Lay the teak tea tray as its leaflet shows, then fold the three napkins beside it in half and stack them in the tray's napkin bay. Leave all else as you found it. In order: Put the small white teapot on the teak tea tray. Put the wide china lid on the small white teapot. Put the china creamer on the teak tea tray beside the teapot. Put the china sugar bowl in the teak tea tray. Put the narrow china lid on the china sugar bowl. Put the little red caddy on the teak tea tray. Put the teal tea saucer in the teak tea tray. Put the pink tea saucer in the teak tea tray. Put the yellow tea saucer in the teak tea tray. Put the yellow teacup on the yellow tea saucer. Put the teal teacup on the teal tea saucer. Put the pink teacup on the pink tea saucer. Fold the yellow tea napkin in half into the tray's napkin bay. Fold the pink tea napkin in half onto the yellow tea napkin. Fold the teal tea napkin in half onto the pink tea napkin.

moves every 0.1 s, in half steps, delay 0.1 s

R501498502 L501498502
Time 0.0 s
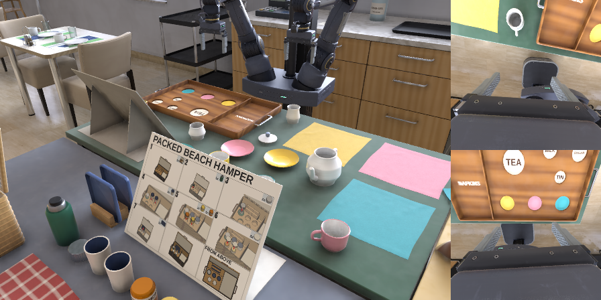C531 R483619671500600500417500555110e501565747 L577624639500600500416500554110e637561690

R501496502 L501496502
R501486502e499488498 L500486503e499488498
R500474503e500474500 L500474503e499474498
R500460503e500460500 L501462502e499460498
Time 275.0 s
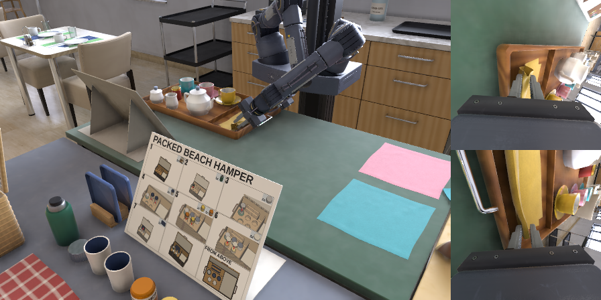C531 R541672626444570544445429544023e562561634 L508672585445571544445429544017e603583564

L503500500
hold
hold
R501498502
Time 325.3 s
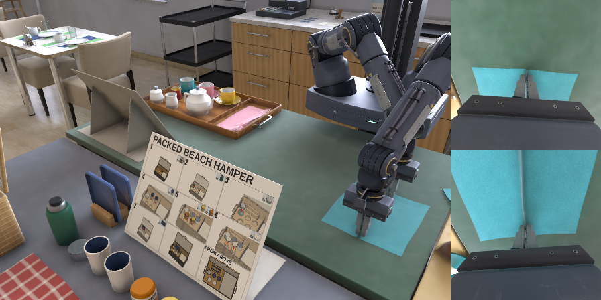C531 R623680473500600500423500564003e601568527 L589680433500600499423500564003e637571471

hold
hold
L501504504
hold
L500506503
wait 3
R500508503
L501504504
R500506503
L500506503500500500495
hold
hold
L501504504
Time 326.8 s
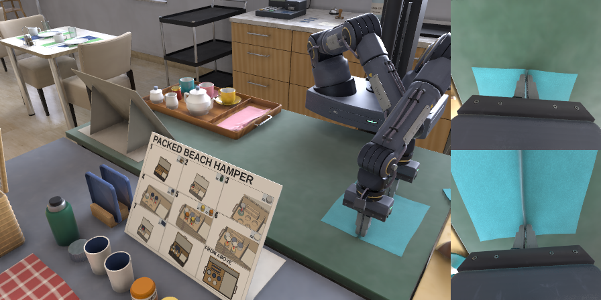C531 R623680473500600500423500564003e601568527 L589680433499600499423500564002e637571471

hold
hold
L501506504
hold
hold
L501506504502500499500
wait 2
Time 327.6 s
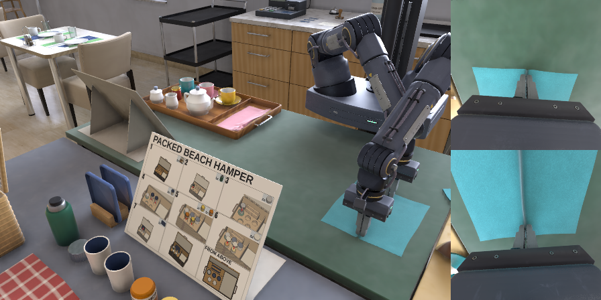C531 R623680473500600500423500564003e601568527 L589680433500600499423500564002e637572471

hold
hold
hold
L501504504
hold
hold
L501506504
hold
hold
hold
L501504504
R500504503
L501502504
R500502503
L501500504
R500500503498500501495
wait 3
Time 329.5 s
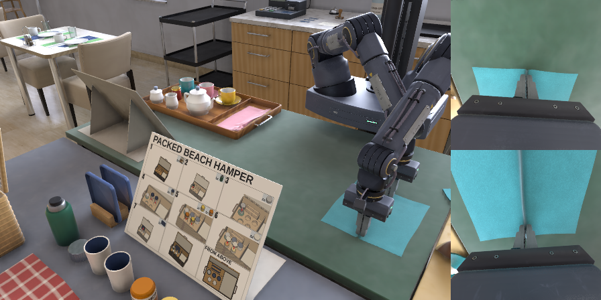C531 R623680473499600500423500564002e601568527 L589680433500600500423500564002e637571471

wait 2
R500496503 L500496503
R500490503 L500490503
R500484503 L500482503
R500478503 L498476504
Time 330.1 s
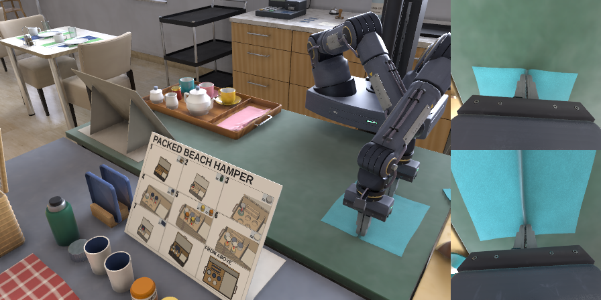C531 R622679473499600500423500564002e601567527 L589679433500600500423500564002e638570471

R500472503 L498470504
R500468503 L498466501
R500466503 L498466501
R500466503 L500466503
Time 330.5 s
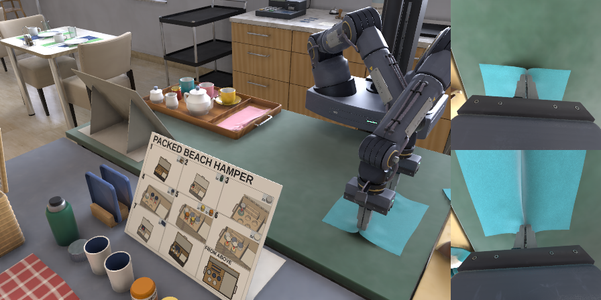C531 R622672473499600499423500564002e600563529 L589672433500600500423500564002e639566472

R500466503 L500466503
R500466503502500499500 L501466502
R501466502 L501466502
R501466502 L500466503
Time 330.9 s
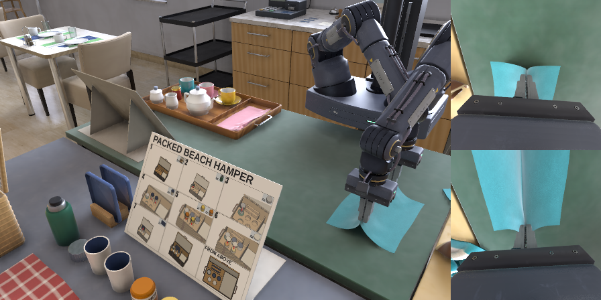C531 R622665473500600500423500564002e599559531 L589665433500600500423500564002e640562474

R500466503 L500464503
R500464503 L500464503
R500466503 L500466503
R500466503 L500466503
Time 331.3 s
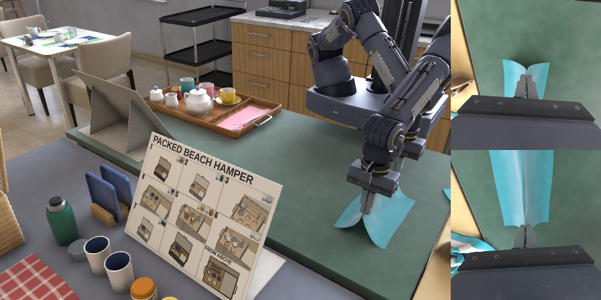C531 R623659473500600500423500564002e599555533 L589659433500600500423500564002e642558475

R500466503 L500466503
R500466503 L500466503
R500464503 L500464503
R500466503 L500466503
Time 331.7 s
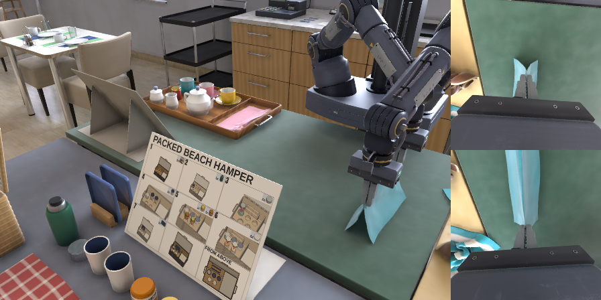C531 R622652473500600500423500564002e598551535 L589652433500600500423500564002e643555477

R500466503 L500464503
R500466503 L500464503
R500470503 L500470503
R500474503 L500474503
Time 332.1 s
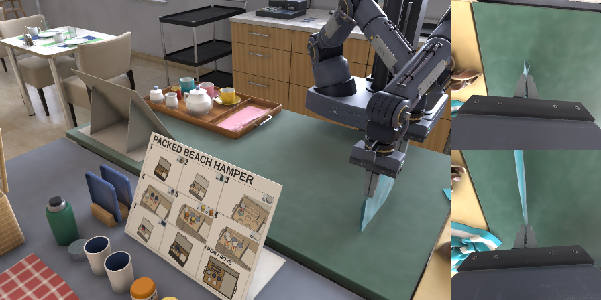C531 R623646473500600500423500564002e598548538 L589646433500600500423500564002e644552478

R500482503 L500480503
R500488503 L500486503
R500492503
hold
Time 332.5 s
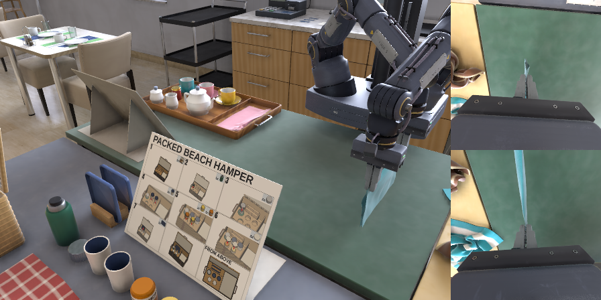C531 R623642473500600500423500564002e598547538 L589642433500600500423500564002e645551479

hold
hold
hold
hold
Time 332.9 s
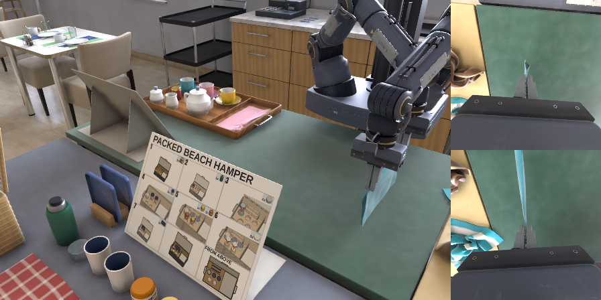C531 R623642473500600500423500564002e598547538 L589642433500600500423500564002e645551479

hold
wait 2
B498497500
B495490500
B491481500
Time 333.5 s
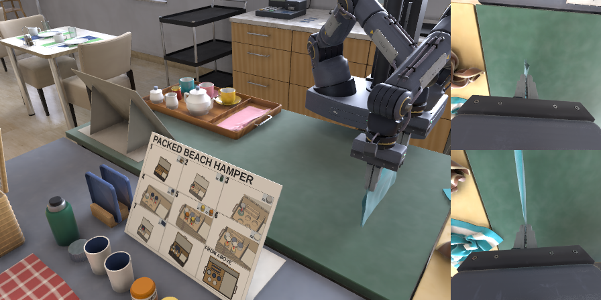C531 R622642475500600500423500564002e597547540 L588643435500600500423500564002e644551480

R498496507499498498500 B488472500
B484464500
B481457500
B477450499
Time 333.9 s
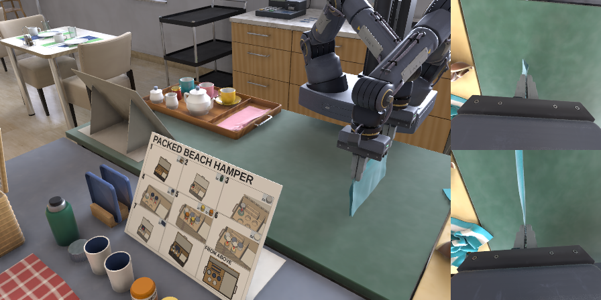C531 R615642488500600500423500563002e590547554 L582642448500600500423500564002e637551494

B474445499
B472441500
B471437500
B470434499
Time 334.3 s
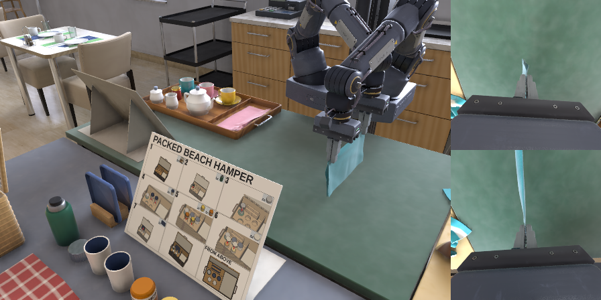C531 R602642515500600500423500563002e578547578 L568642475500600500423500564002e625551518

B469433499
B469432500
B470435500
B470436500
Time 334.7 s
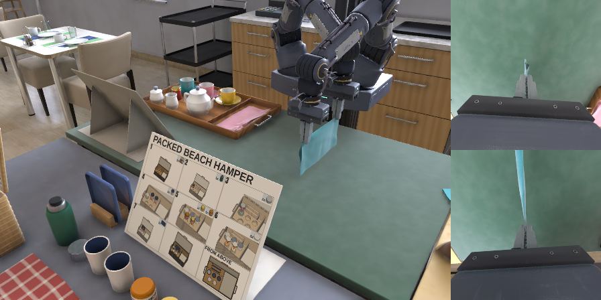C531 R588642543501600500423501563002e564547605 L554642503500600500423500564002e611551545

B472440499
B474443499
B477449499
B480455500
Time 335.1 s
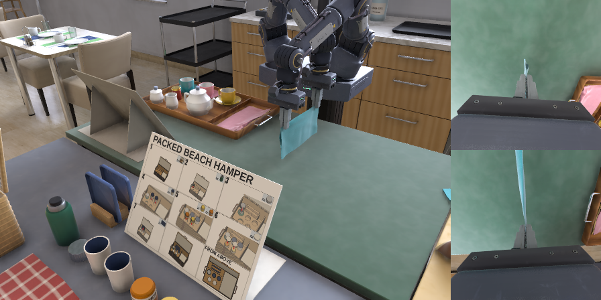C531 R578642563501600500423501564002e553547628 L544642523500600500423500564002e600551568

B482461500
B486470500
B490478500
B494486500
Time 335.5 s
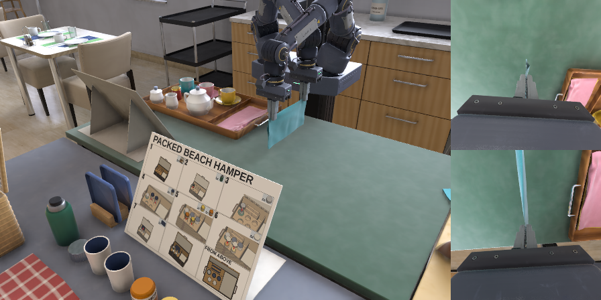C531 R571642576501600500423501564002e546547641 L538642536500600500423500564002e593551581

hold
hold
hold
hold
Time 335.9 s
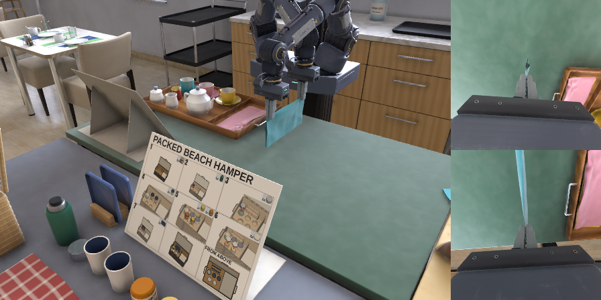C531 R571642577501600500423500564002e546547642 L537643537500600500423500564002e593551583

R494498512 L494496512
R489498519 L489496519
R485498525 L485496525
R480498532 L481498534
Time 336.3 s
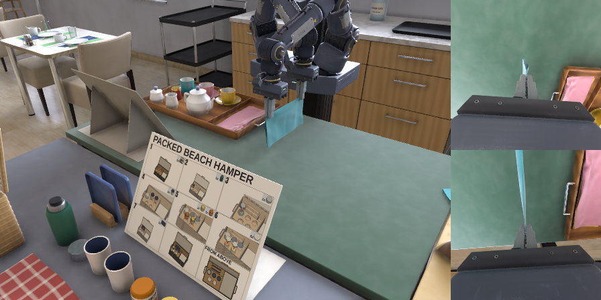C531 R569642580501600500423501564002e544545644 L535642540500600500423500564002e592550584

R474498544 L474498544
R469496551 L469496551
R466496553 L468496552
R468498552 L468496552
